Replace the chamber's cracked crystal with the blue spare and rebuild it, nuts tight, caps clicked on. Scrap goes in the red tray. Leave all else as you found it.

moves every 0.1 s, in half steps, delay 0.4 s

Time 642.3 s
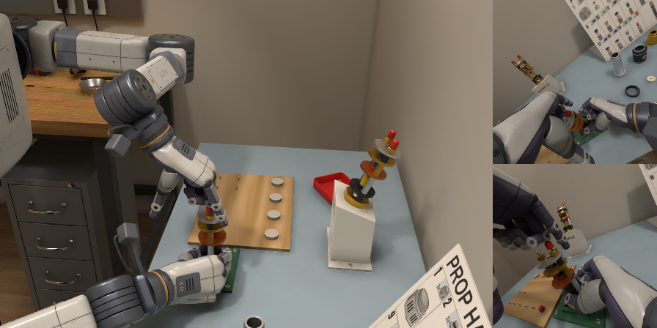C530 R482653437515536592599488489007t522532623i517564625m507544572r490541564l479539558e377647361 L474630432494600501401494511071t515512623i515395624m506456574r490460566l479461559e459590517

Rt494504499i499495498m500500497r499500497l501501498
Rt494502500i499497499m500500497l500501498
Rt494500500i499498500r500501498
Rt494499500r500501500
Ri498499500m500500502r500501501l500500501
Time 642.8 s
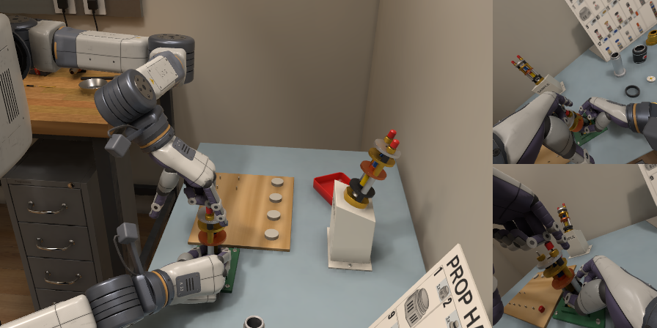C530 R482653437515536592599488489006t522532624i517563625m507544568r490541561l479540555e377647361 L474630432494600501401494511071t515512623i515395624m506456574r490460566l479461559e459590517

Rt493498500i498500500m500500503r500500502l501500502
Rm500500504r500499503l501499503
hold
Rt494498501i498501500m500500502r500500502
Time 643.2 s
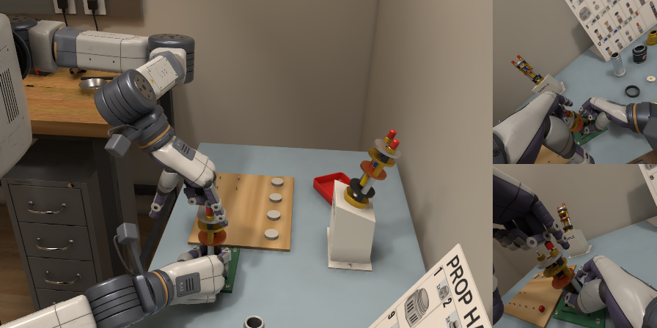C530 R482653437515536592599488489006t522532624i518563625m507544566r490541559l478540553e377647361 L474630432494600501401494511071t515512623i515395624m506456574r490460566l479461559e459590517

Rm500500502r500500502l500500501
Rl500500501
Rt493497500l500500501
Rm500500501r500500501l500500501
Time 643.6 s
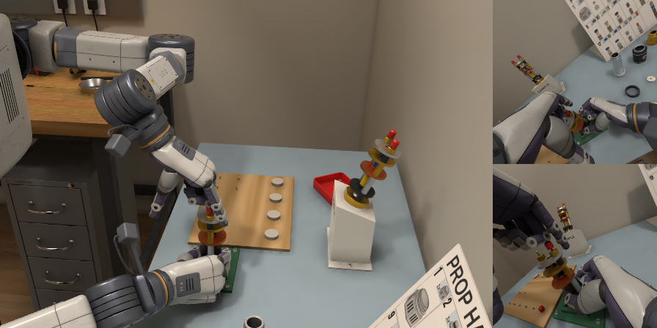C530 R482653437515536592599488489006t522532624i517564625m507544571r490541563l479539556e377647361 L474630432494600501401494511071t515512623i515395624m506456574r490460566l479461559e459590517

hold
Rt493500500i498498500
Rt494505499i499494498m500500498r500500499l501500499
Rt495510498i500489497m500500497r500500497l501501498
Rm500500497 Lm501500501
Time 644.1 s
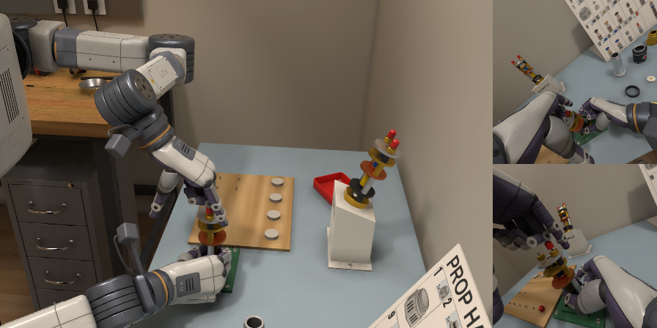C530 R482653437515536592599488489007t522532623i517564625m507544572r490541564l478539558e377647361 L474630432494600501401494511071t515512623i515395624m506456574r490460566l479461559e459590517

Rt494508498m500500497r500500497l501500498
Rt494506498i499492498m500500497r500500497l500500498
Rt494503499i499495499m500500497l500500498
Rt493501499i498496499m500500497r500501497l500500498
Rt493500500i498498500m500501499r500501499l500501499
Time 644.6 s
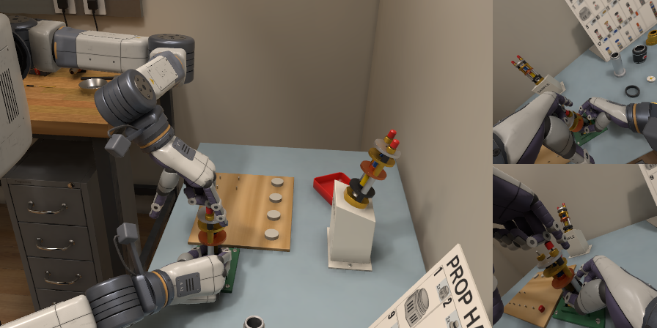C530 R482653437515536592599488489006t522533624i518564625m507544569r490541561l479540556e377647361 L474630432494600501401494511071t515512623i515395624m507457575r490460566l479461559e459590517

Rt493499500i498499500m500500501r500501500 L504508500m499500499
Ri498498500m500500503r500500502l500500501
Rl500499502 L504510500
Rt493499501i498499500m500500502r500500502 L504512498
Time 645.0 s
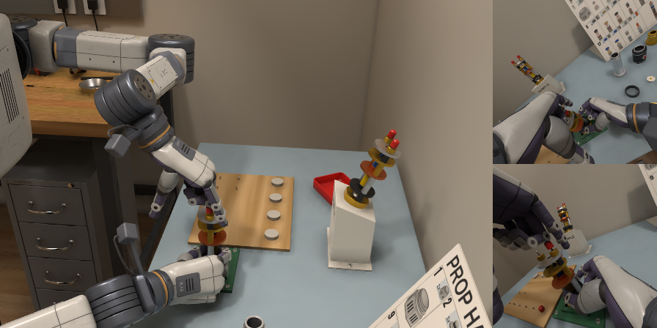C530 R482653437515536592599488489006t522532623i517563625m507544565r490541558l479540553e377647361 L474630432494600501401494511071t515512623i515395624m507457575r490460566l479461559e459590517

Rt494498501i498500500m500500502r500500502l501500502 L504512498
Rm500500502l501500502
Ri498500500m500500502r500499502
Rt493497500m500500502
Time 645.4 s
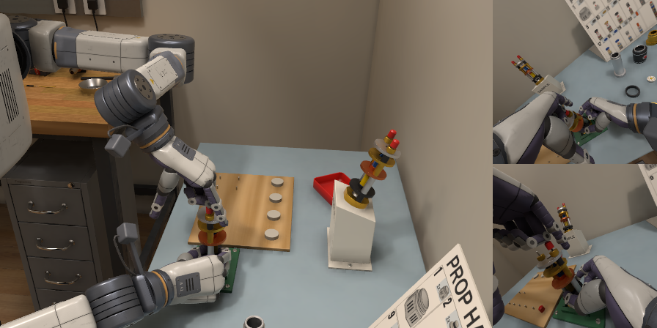C530 R482653437515536592599488489007t522532623i517563625m507544568r490541560l478540555e377647361 L474630432494600501401494511071t515512623i515395624m506457574r490460566l479461559e459591518

Ri498501500r500499502l500500501
Lm500499500
Rm500500501
Rt493500500i498498500
Rt494504499i499494499m500500499r499501498l500500499 Lm500500501
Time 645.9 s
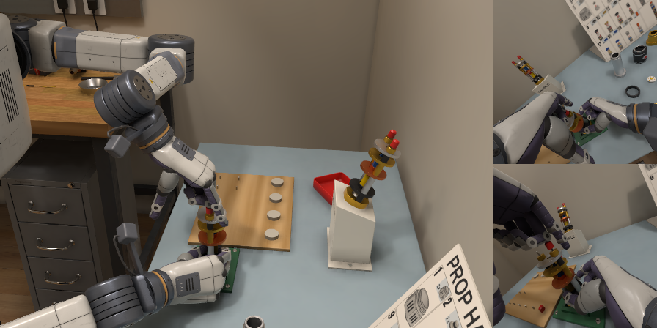C530 R482653437515536592599488489007t522532624i517564625m507544571r490540563l479540557e377647361 L474630432494600501401494511071t515512623i515395624m506457574r490460566l479461559e459591517

Rt495508498i500490497m500500497r500500497l500500498
Rt494507498
Rt494504499i499494498m500500497r500500497l501501498
Rt494502500i499495499m500500497r500500497l501501498
Rm500500497l500501498
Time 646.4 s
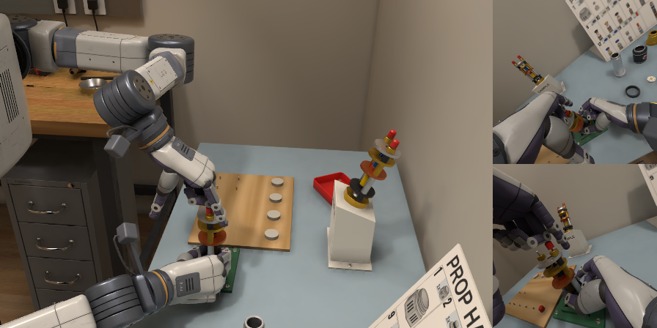C530 R482653437515536592599488489006t522532623i517563625m507544571r490541562l479540556e377647361 L474630432494600501401494511071t515512623i515395624m506456574r490460566l479461559e459591517

Rt494503499i499494499m500500497r500501498l500500498
Rt494502499i499495499m500501498l500500498
Rt493501499i498496499l500500499
Rt493500500i498498499m500500501l500500501
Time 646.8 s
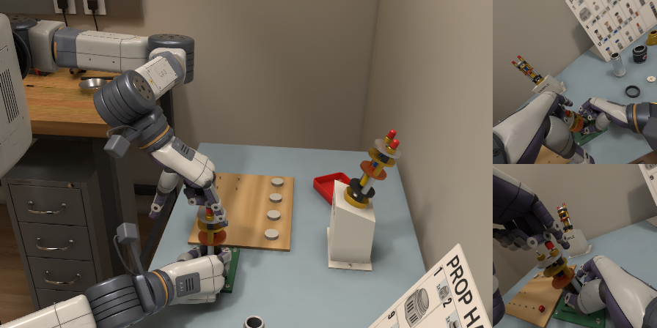C530 R482653437515536592599488489006t522533623i518564625m507544567r490540559l479541554e377647361 L474630432494600501401494511071t515512623i515395624m506456574r490460566l479461559e459591517

Rt494499501m500499502r500500502
Rt494501500i499497499m500499503l501499502
Rt494505499i499493499m500500501 Lm500500501
Rt494507498i499490498m500501499r499501499l500500499
Rm500500497r499501498
Rt494505499i499493498m500500497r500501497l500501498
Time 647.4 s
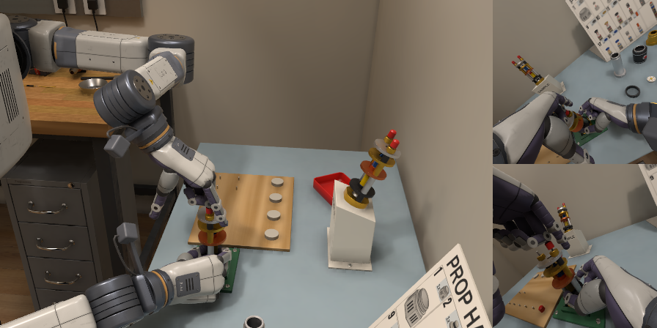C530 R482653437515536592599488489006t522533623i517564625m507544566r490541559l478541553e377647361 L474630432494600501401494511071t515512623i515395624m506456574r490460566l479461559e459591517

Rt494502499i499495498m500500498r500501498
Rt494501500i499497499m500501500
Rt494499500i499498500m500500502r500500501l500500501 Lm501500500
Rm500500503r500499503l500499502
Rt494501500i499496500 Lm500500499
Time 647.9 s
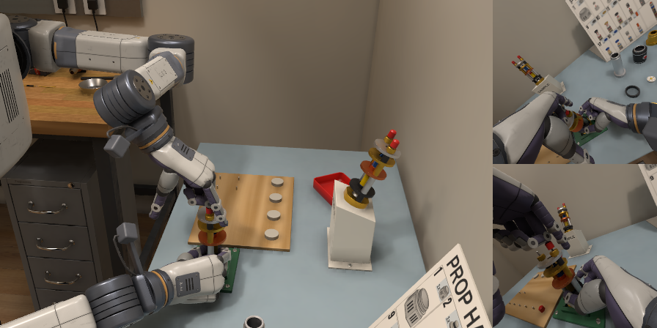C530 R482653437515536592599488489006t522533624i517564625m507544564r490542557l478541552e377647361 L474630432494600501401494511071t515512623i515395624m506456575r490460566l479461559e459591517

Rt493500500i498498499
Rt493499500m500500502l501500501
Ri498499499m500499502r500500501l501500501
Rt493498500i498500500m500499502r500499502l501500502
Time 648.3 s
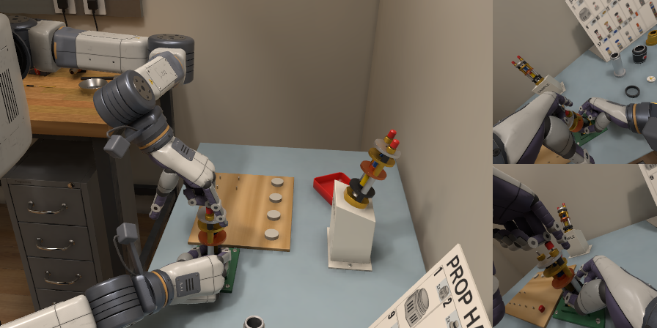C530 R482653437515536592599488489006t522532623i518563625m507544567r490542560l478540554e377647361 L474630432494600501401494511071t515512623i515395624m507457575r490460566l479461559e459591517

Rt494502499i499495499
Rt494507498i499491498m500500499r500500499l500500499
Rt495513497i500485496m500500497r500501497
Rt496515496i501483495l500500498
Rt495512496i500485495m500500497r500501497l500501498
Rt495508498i500489497m500500497l500501498
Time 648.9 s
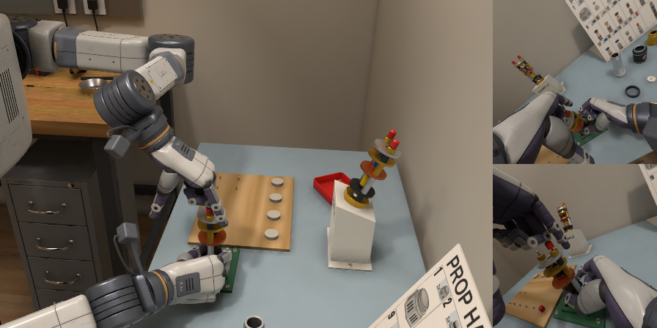C530 R482653437515536592599488489006t522532623i517564625m507543569r490541562l479540556e377647361 L474630432494600501401494511071t515512623i515395624m506456574r490460566l479461559e459591517

Rt494503499i499494498r500501498l500501498 L504512500m500500501
Rt494501500i499496499m500501499 L504514500
Rt494500500i499497499m500501501r499500500 L504516500
Rt494499500i499498500m500500503r500499502l501499502 L504518500
Rt493498500i498499500m500500504r500499503l501499503 L504520500m499500500
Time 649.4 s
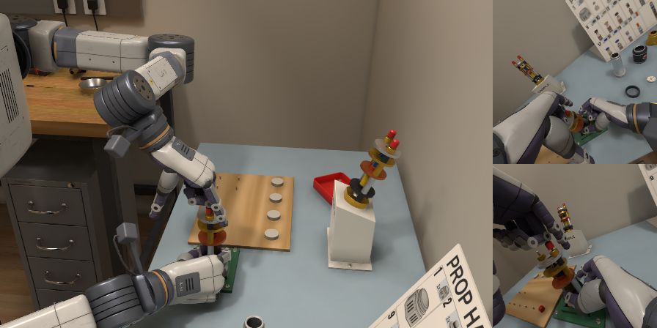C530 R482653437515537592599487489005t522533623i517563625m507544565r490542558l478541553e377647361 L474630432494600501401494511071t515512623i515395624m506456574r490460566l479461559e459591517

Rr500499504l501499503
Rt494497501i498500500m500500503l500499503
Rm500500503r500499503 L504520498
Rl500500502
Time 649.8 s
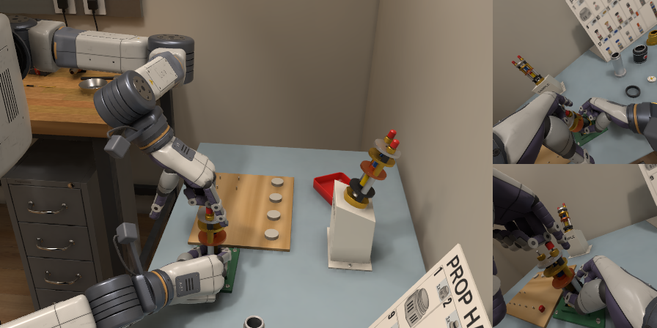C530 R482653437515537592599488489006t522533624i517564625m507544565r490542558l478541552e377647361 L474630432495600501401495511071t515512623i515395624m506457575r490460566l479461559e459591518

Rm500500502
Rm500500502r500500501 Lm500499500
Rr500500501l500500501
Lm501499500
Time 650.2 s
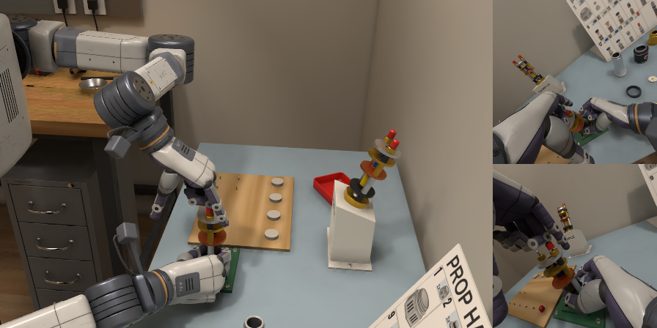C530 R482653437515537592599488489006t522533624i517564625m507544570r490540563l478539557e377647361 L474630433495600500401495511071t515512623i515395624m506457574r490460566l479461559e459591518

Ri498500500r500500501
hold
Lm500500501
hold
hold
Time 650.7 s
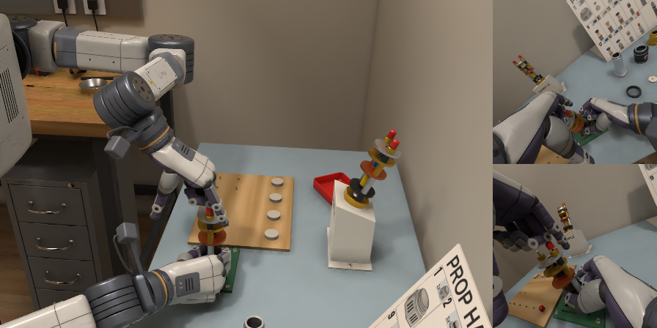C530 R482653437515537592599488489006t522533624i517564625m507544572r490540564l478540558e377647361 L474630433495600500401495511072t515512623i515395624m506456574r490460566l479461559e459591518

Lm500500501
Rm500500501
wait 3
Lm499500500
hold
hold
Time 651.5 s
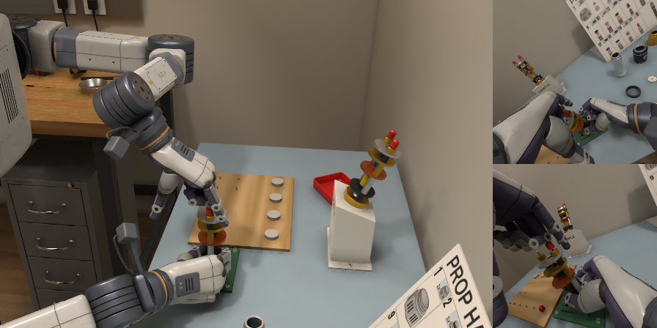C530 R482653437515537592599488489006t522533624i517564625m507544573r490540564l478540558e377647361 L474630432495600501401495511071t515512623i515395624m507456574r490460566l479461559e459591518

hold
Lm500500501
hold
hold
hold
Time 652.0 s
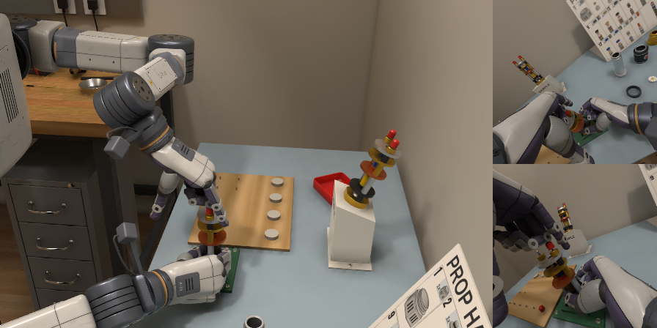C530 R482653437515537592599488489006t522533624i517564625m507544573r490540564l478540558e377647361 L474630433495600500401495511071t515512623i515395624m506457574r490460566l479461559e459591518

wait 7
Lm501499500
hold
hold
hold
hold
L504518498
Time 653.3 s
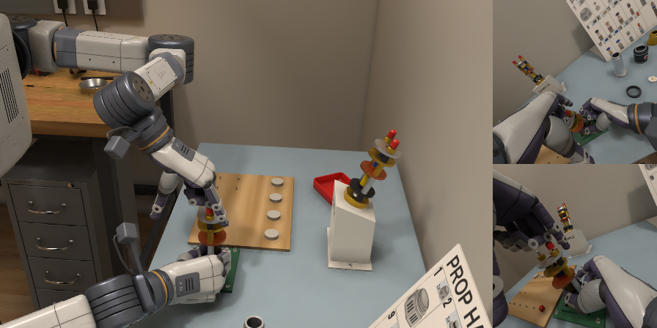C530 R482653437515537592599488489006t522533624i517564625m507544573r490540564l478540558e377647361 L474630432495600500401495511071t515512623i515395624m506456574r490460566l479461559e459591518

hold
Lm499500500
hold
hold
Lm499501501
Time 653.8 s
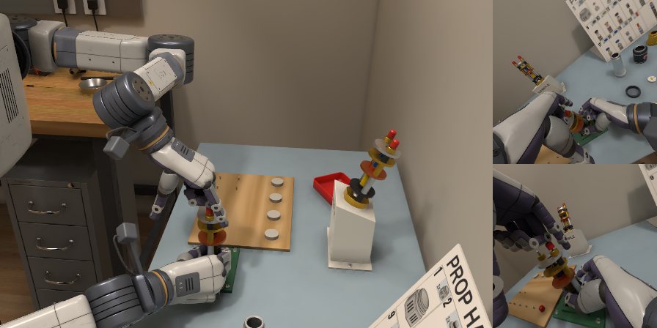C530 R482653437515537592599488489006t522533624i517564625m507544573r490540564l478540558e377647361 L474630432495600501401495511072t515512623i515395624m507456574r490460566l479461559e459591517

hold
hold
L503520496
hold
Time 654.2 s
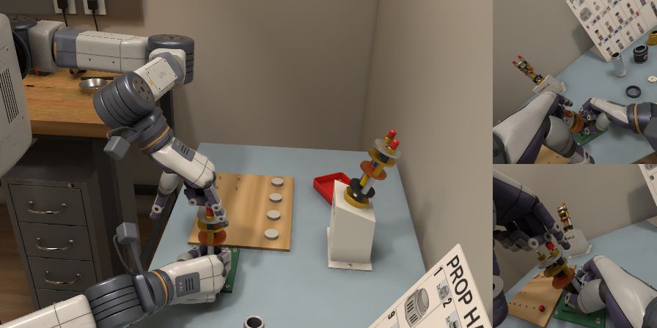C530 R482653437515537592599488489006t522533624i517564625m507544573r490540564l478540558e377647361 L474630432495600501401495511072t515512623i515395624m506456574r490460566l479461559e459591518

Lm500499500
hold
Lm501499500
hold
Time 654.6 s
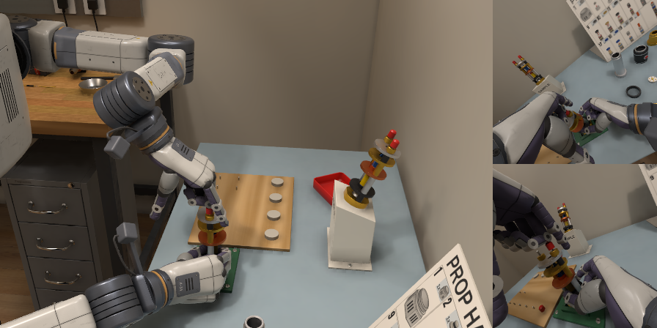C530 R482653437515537592599488489006t522533624i517564625m507544573r490540564l478540558e377647361 L474630432495600500401495511071t515512623i515395624m506457575r490460566l479461559e459591517

hold
hold
hold
hold
hold
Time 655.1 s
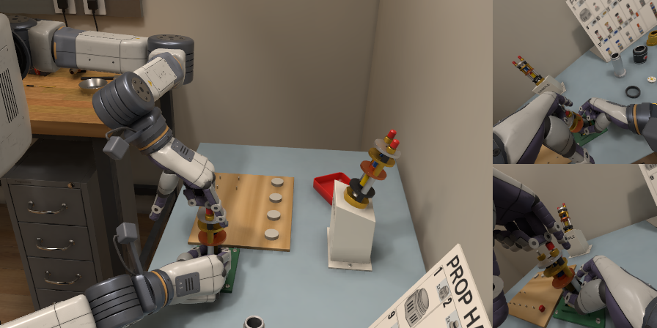C530 R482653437515537592599488489006t522533624i517564625m507544573r490540564l478540558e377647361 L474630432495600501401495511071t515512623i515395624m507456574r490460566l479461559e459591517

hold
Lm499500500
hold
hold
hold
hold
Lm500499501
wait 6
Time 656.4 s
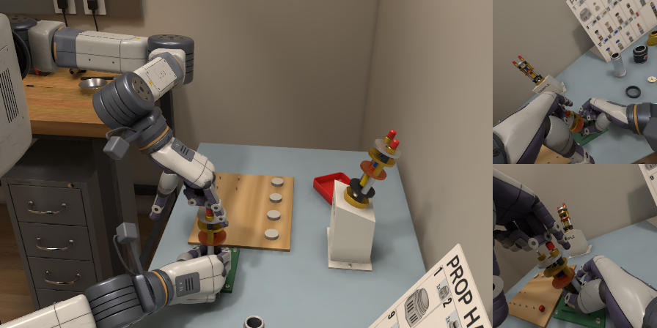C530 R482653437515537592599488489006t522533624i517564625m507544573r490540564l478540558e377647361 L474630432495600500401495511071t515512623i515395624m506456575r490460566l479461559e459591517

Lm500500501
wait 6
L504522498
L504526498
L504528498
L504530498
L504532498
Lm500499500
R503530501
hold
hold
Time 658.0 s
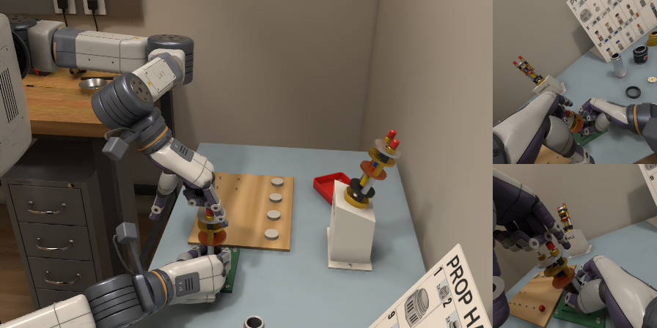C530 R482653437515537592599488489006t522533624i517565625m507544573r490540564l478540558e377647361 L474630432496600500401496511071t515512623i515395624m506457575r490460566l479461559e459591517

Lm500501500
hold
hold
hold
Lm499500500
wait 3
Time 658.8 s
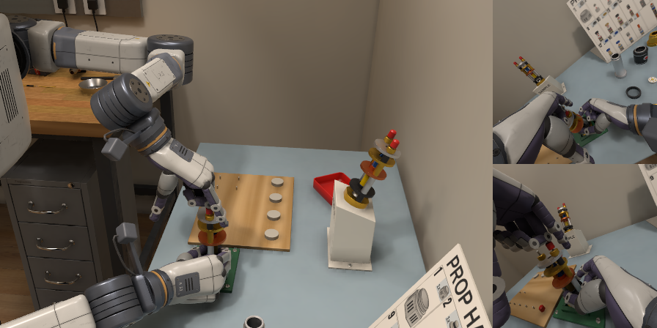C530 R482653437515537592599488489006t522533624i517564625m507544573r490540564l478540558e377647362 L474630432497600500401497511071t515512623i515395624m506457574r490460566l479461559e459591517

L504530498
hold
hold
hold
hold
hold
hold
Lm500500501
hold
hold
hold
Lm500499500
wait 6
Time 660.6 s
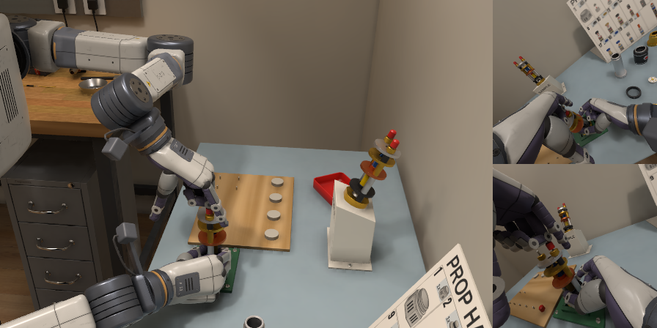C530 R482653437515537592599488489006t522533624i517564625m507544573r490540564l478540558e377647362 L474630432497600500401497511071t515512623i515395624m506456575r490460566l479461559e459591517

hold
Lm500500501
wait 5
L504520498
L504508498
L506498499
L506490499t500495502i500509502
L506486499t500489501i500517501m500500499
L504488500i500516501
R498528501 L509488500499500498500t500488500i500511500
L517484503499500494500t500489500i500512500
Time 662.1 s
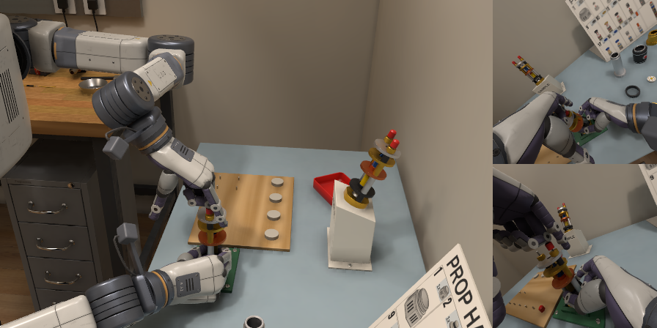C530 R482653437515536592599488489007t522532624i517563625m507544573r490540564l478540558e377647361 L474630432494600501401494511071t515512623i515395624m506456575r490460566l479461559e459591517

L527482504498500487500t500487500i500500501
L532484506499500485500t500487500i500497500
L532494506499500485500t500489500
L530502505498500487500t500490500i500497499
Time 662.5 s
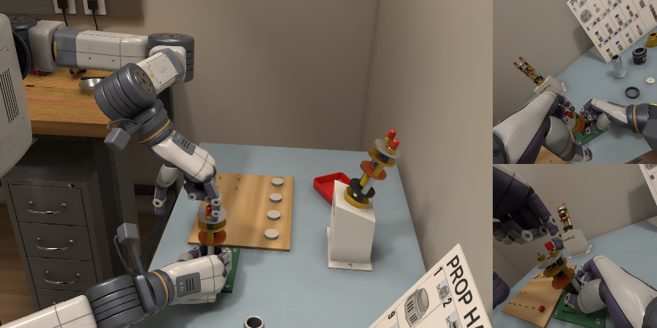C530 R482653437515536592599488489007t522532624i517564625m507544573r490540564l478540558e377647361 L474626432494600500401494511049t515499624i515413625m506456574r490460566l479461559e459589517

L521508503498500492500t500491500
L516510501t500491500
Lt500491500
Lt500493498i501514500m500500499r500499499
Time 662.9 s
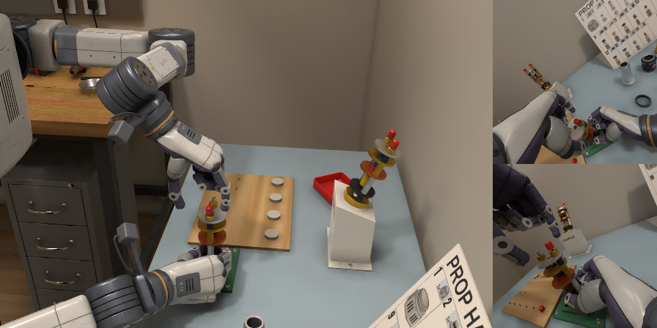C530 R482653437515536592599488489007t522532624i517564625m507544573r490540564l478540558e377647361 L480623434504600500401504511035t515484624i515412626m506456574r490460566l479461559e459587520

Lt499499500i500506500m500500501r500499500
Lt500499500i500513500
Lt500501501i500512500m500500501
Lt500499500i500512500
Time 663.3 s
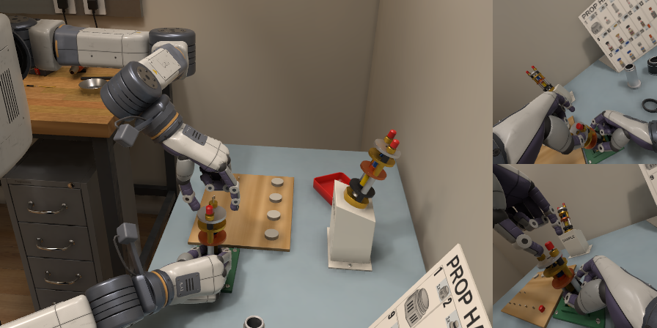C530 R482653437515536592599488489007t522532624i517564625m507544573r490540564l478540558e377647361 L482624434507600499401507511025t515474624i515411625m506456574r490460566l479461559e459588520

Lt500498500i500508500
Lt502477493i503519494m500500497r500500498l500500499
Lt500499500i500504500m500500499r500501500l500500501
Lt501488496i502513496m500500499r500500499l500500499
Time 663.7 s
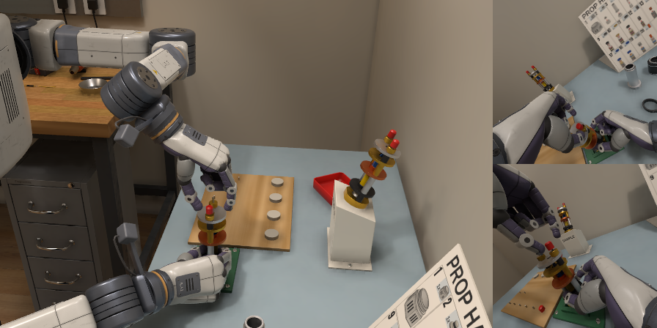C530 R482653437515536592599488489007t522532624i517564625m507544573r490540564l478540558e377647361 L482624434507600499401507511015t515472624i515428625m506456575r490459566l479461559e459588520

Lt501491497i501508498m500500497r500500497l500500498
Lt500507502i499495502m500500501r500500501l500500501
Lt499510502i497491503l500500501
Lt499511502i497489503r500500502
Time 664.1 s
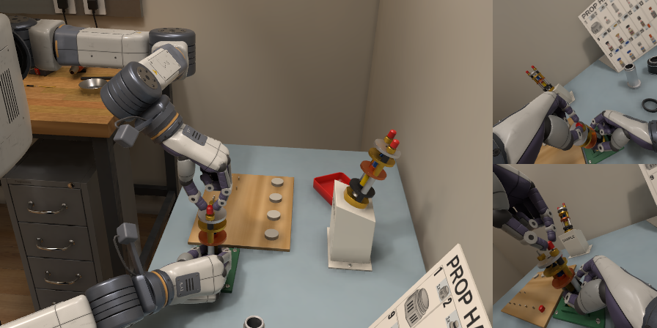C530 R482653437515536592599488489007t522532624i517564625m507544573r490540564l478540558e377647361 L482624434507600499401507511001t515465623i517440624m506456573r490460565l479461559e459588520

Lt500505501i499496501
Lt500501500i500499500
Lt500498500i500502500
L504506498
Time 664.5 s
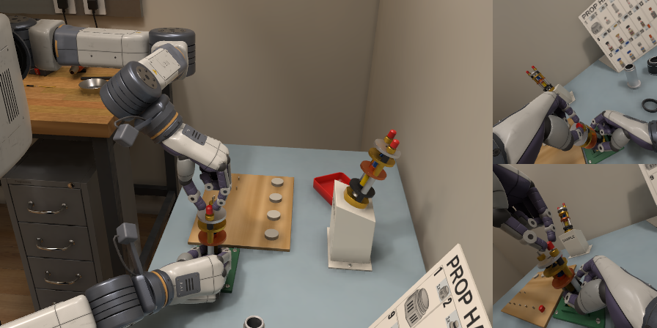C530 R482653437515536592599488489007t522532624i517564625m507544573r490540564l478540558e377647361 L482624434507600499401507511009t515470624i515436625m506456574r490460566l479461560e459588520

L504508498i500501500
L504510500e501494502
L504508500e500494500
L504506500
hold
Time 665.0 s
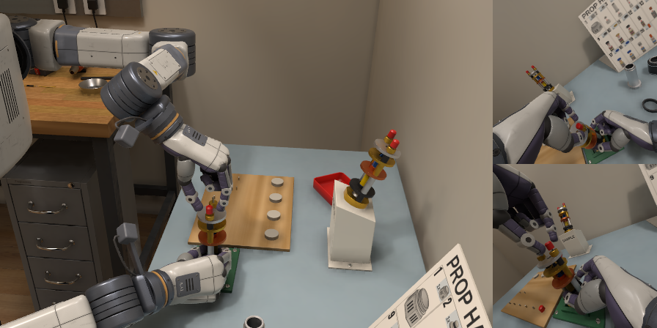C530 R482653437515536592599488489007t522532624i517564625m507544573r490540564l478540558e377647361 L482625434507600499401507511011t515472625i515435626m506456574r490460566l479461560e459588520

hold
Lt500495500i501506500
hold
Lt500495500i501507500
